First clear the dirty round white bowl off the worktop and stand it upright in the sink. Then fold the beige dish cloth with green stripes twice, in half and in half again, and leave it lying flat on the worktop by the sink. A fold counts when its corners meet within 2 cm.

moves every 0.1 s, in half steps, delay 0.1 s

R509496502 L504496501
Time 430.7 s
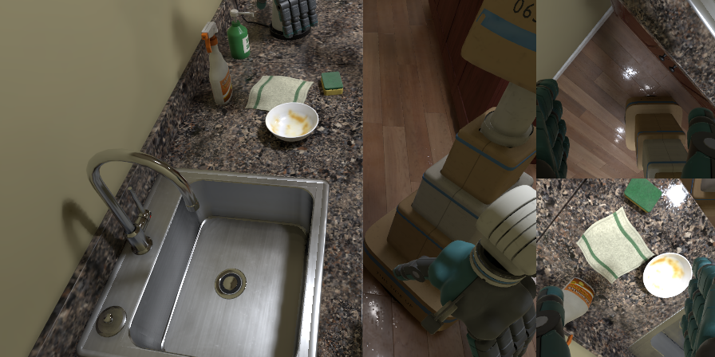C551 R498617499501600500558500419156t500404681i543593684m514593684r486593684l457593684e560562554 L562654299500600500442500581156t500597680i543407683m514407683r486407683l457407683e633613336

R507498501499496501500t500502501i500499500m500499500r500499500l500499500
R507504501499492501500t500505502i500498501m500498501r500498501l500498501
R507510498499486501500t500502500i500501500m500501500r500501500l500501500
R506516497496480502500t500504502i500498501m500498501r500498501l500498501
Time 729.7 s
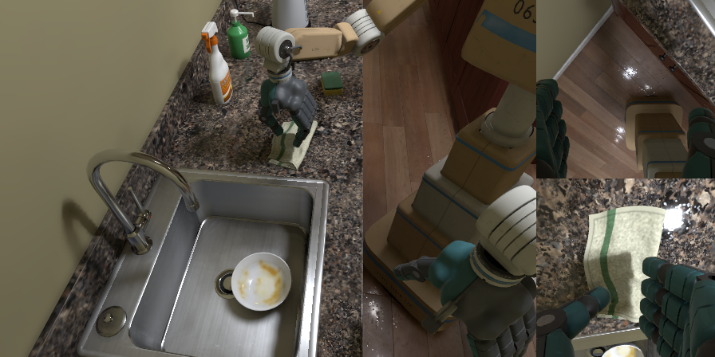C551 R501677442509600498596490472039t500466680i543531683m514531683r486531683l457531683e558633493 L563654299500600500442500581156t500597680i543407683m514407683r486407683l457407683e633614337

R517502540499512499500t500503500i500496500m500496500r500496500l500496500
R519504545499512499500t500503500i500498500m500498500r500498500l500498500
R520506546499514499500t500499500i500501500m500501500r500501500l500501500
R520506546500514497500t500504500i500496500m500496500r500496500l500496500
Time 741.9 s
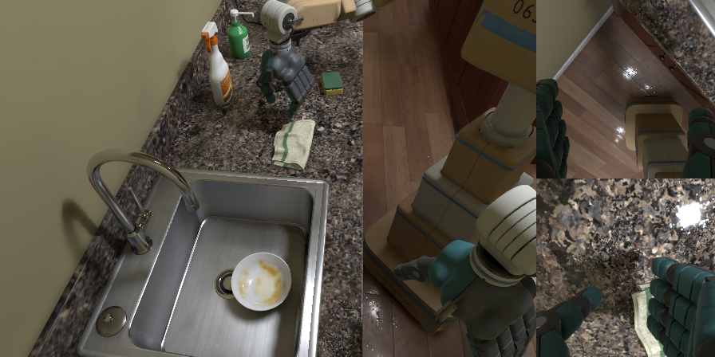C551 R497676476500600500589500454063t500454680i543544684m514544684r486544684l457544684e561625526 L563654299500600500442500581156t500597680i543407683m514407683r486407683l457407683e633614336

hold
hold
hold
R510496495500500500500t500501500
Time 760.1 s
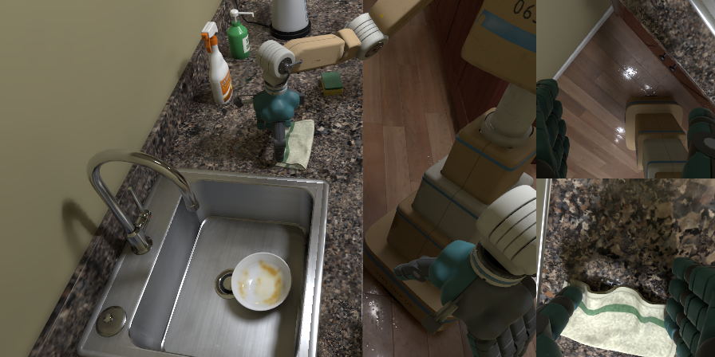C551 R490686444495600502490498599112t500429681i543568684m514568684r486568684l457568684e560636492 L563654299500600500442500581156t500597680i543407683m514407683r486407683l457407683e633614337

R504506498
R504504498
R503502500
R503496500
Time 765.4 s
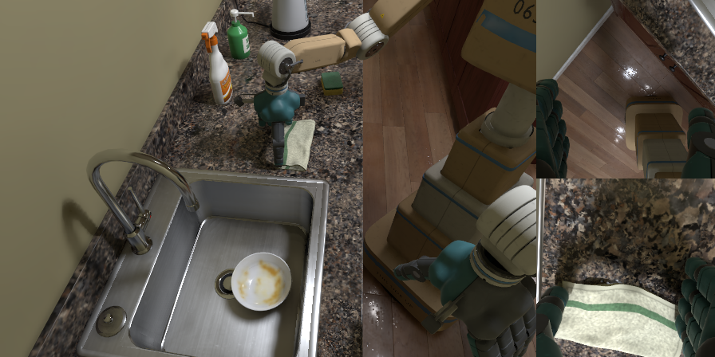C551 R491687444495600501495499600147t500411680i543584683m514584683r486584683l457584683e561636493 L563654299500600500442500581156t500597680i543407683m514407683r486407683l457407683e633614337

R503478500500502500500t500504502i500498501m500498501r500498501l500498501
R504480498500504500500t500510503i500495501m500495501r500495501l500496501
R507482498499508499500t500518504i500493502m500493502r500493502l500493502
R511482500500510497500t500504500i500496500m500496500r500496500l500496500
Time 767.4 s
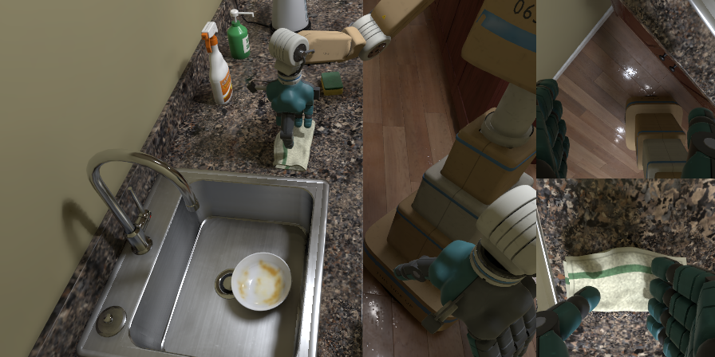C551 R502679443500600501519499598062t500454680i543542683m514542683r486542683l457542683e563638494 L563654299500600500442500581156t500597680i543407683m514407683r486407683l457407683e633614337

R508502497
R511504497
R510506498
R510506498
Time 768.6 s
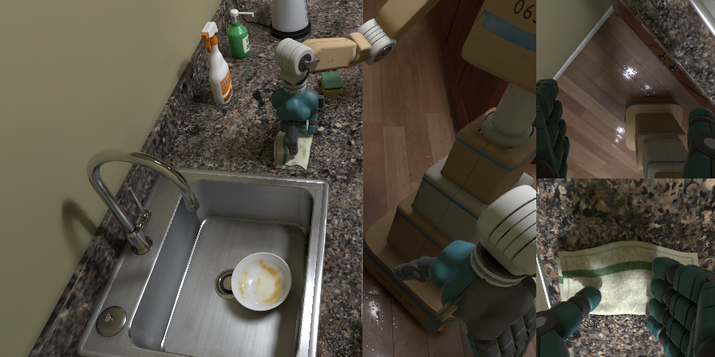C551 R505685442500600501519499598062t500454680i543543683m514543683r486543683l457543683e567641493 L563654299500600500442500581156t500597680i543407683m514407683r486407683l457407683e633614337

R503508500
R504506501
R503506503
R503506500
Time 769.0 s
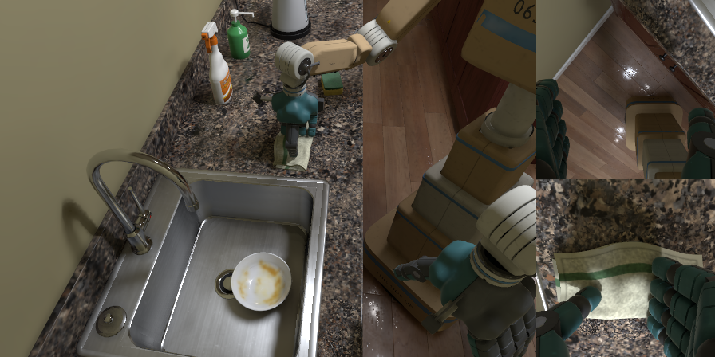C551 R505687442500600501519499598062t500454680i543542683m514542683r486542683l457542683e567642492 L563654299500600500442500581156t500597680i543407683m514407683r486407683l457407683e633614337

R503508500
R503496500
hold
hold
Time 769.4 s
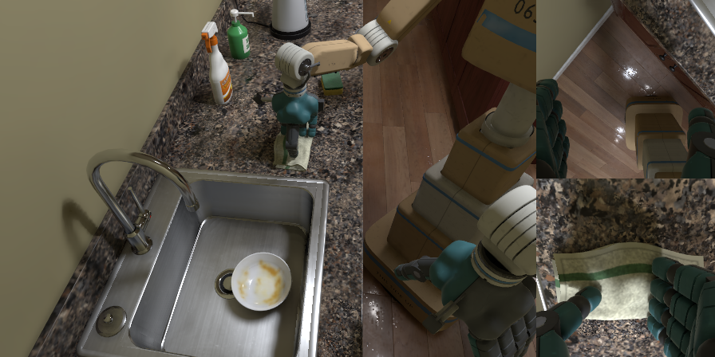C551 R505687441500600501519499598062t500455680i543543683m514543683r486543683l457543683e568642492 L563654299500600500442500581156t500597680i543407683m514407683r486407683l457407683e633614337

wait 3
Rl500499500
R503498503r500499500
R503500503
Rm500499500
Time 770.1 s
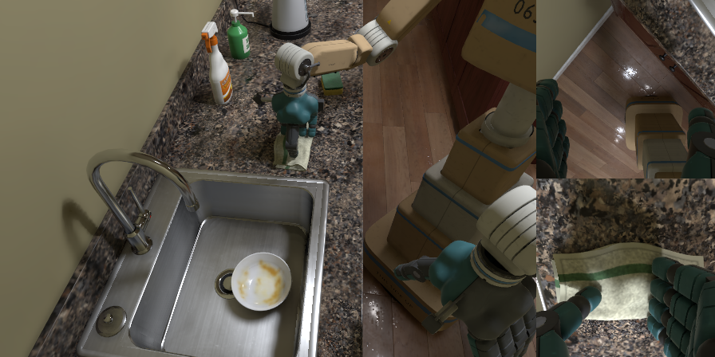C551 R505688442500600501519499598062t500454680i543542683m514542683r486542683l457542683e568642492 L563654299500600500442500581156t500597680i543407683m514407683r486407683l457407683e633614337

R503500500t500501500i500499500
Rt500502500
Rt500506499i500498500m500498500r500498500l500498500
R501502501t500510499i500496500m500496500r500496500l500496500
Rt500510499i500496500m500496500r500496500l500496500
R504500501t500512498i500494499m500494499r500494499l500494499
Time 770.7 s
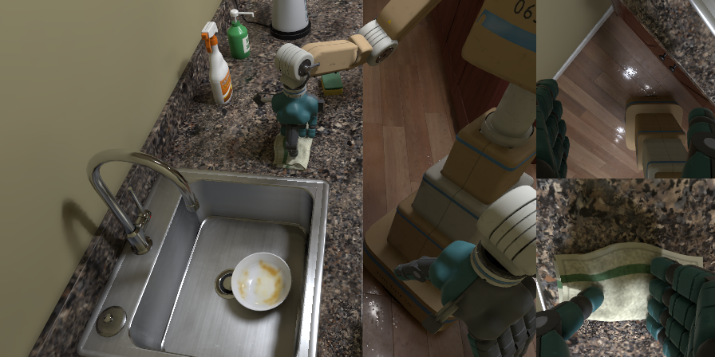C551 R505688442500600501519499598055t500459680i543540683m514540683r486540683l457540683e568642492 L563654299500600500442500581156t500597680i543407683m514407683r486407683l457407683e633614337

R504500501t500510498i500494499m500494499r500494499l500494499
Ri500494500m500494500r500494500l500494500
Rt500504500m500496500
R503500500i500497500m500497500r500497500l500497500
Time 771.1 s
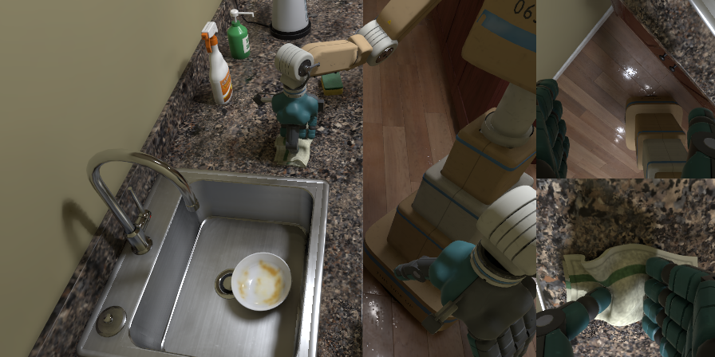C551 R505688442500600501519499598040t500468678i543534683m514534683r486534683l457534683e568642492 L563654299500600500442500581156t500597680i543407683m514407683r486407683l457407683e633614337

R503502500i500497500m500497500r500497500l500497500
hold
R503500500t500501501
Rt500505500i500497500m500497500r500497500l500497500
Ri500497500m500497500r500497500l500497500
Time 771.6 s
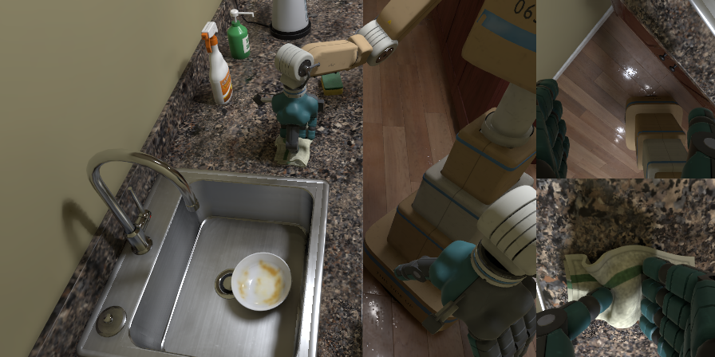C551 R505688442500600502519499598036t500470679i543531683m514531683r486531683l457531683e568642492 L563654299500600500442500581156t500597680i543407683m514407683r486407683l457407683e633614337

Rt500510497i500494499m500494499r500494499l500494499
Rt500509497i500494499m500494499r500494499l500494499
Rt500509497i500494499m500494499r500494499l500494499
Rt500507499
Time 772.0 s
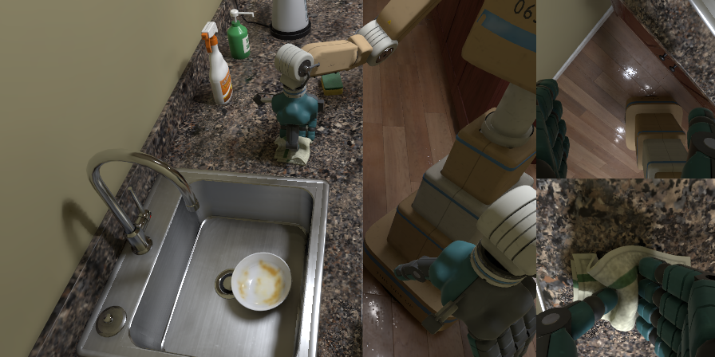C551 R505688442500600502519498598022t500477677i543526682m514526682r486526682l457526682e568642492 L563654299500600500442500581156t500597680i543407683m514407683r486407683l457407683e633614337

R503502500t500506499i500496500m500496500r500496500l500496500
hold
Rt500502500i500497500m500497500r500497500l500497500
Rt500500501
Rt500497503i500500501m500500501r500500501l500500501
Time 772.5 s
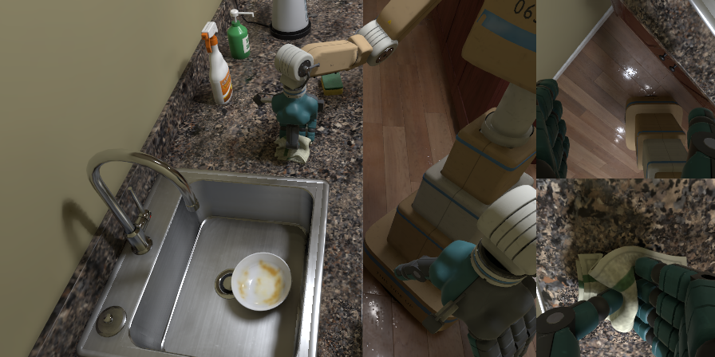C551 R505688442500600502519498598013t500483676i543521682m514521682r486521682l457521682e568642492 L563654299500600500442500581156t500597680i543407683m514407683r486407683l457407683e633614337

Rt500495503
Ri500501501m500501501r500501501l500501501
Rt500496502
Rt500496502
hold
R504500501
Ri500499501m500499501r500499501l500499501
Rt500500501i500501500m500501500r500501500l500501500
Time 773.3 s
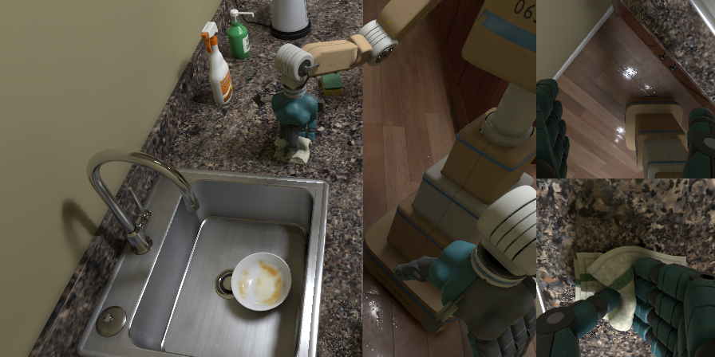C551 R505688442500600501519499598017t500478679i543522683m514522683r486522683l457522683e568642492 L563654299500600500442500581156t500597680i543407683m514407683r486407683l457407683e633614337

Rt500503499i500499500m500499500r500499500l500499500
Rt500506498i500498499m500498499r500498499l500498499
Rt500508497i500497499m500497499r500497499l500497499
Rt500510497i500496499m500496499r500496499l500496499
Rt500512496i500495499m500495499r500495499l500495499
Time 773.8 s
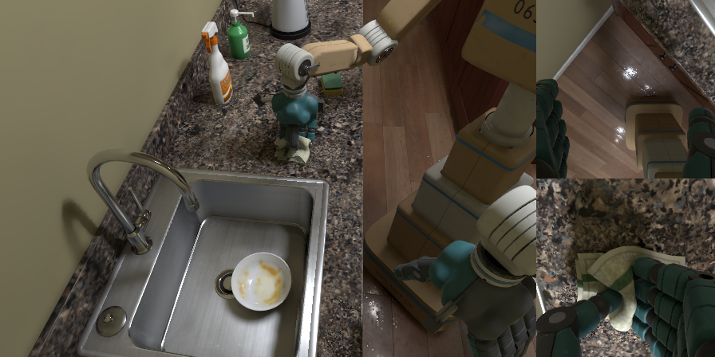C551 R505688442500600501519499598011t500483678i543520682m514520682r486520682l457520682e568642492 L563654299500600500442500581156t500597680i543407683m514407683r486407683l457407683e633614337

Rt500513495i500494499m500494499r500494499l500494499
Rt500512495i500494499m500494499r500494499l500494499
R503502500t500512494i500494498m500493498r500493498l500494498
Rt500513494i500494498l500494498
Ri500494498l500494498
R504500498
hold
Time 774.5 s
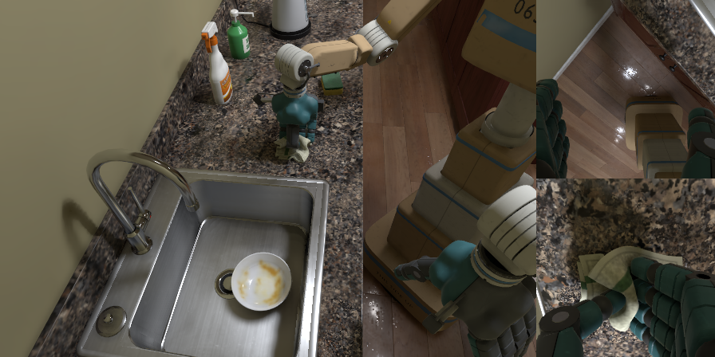C551 R505688442500600502519498598005t500487677i543517682m514517682r486517682l457517682e568642492 L563654299500600500442500581156t500597680i543407683m514407683r486407683l457407683e633614337

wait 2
R501494499
R500484500
R497474503
R494466503
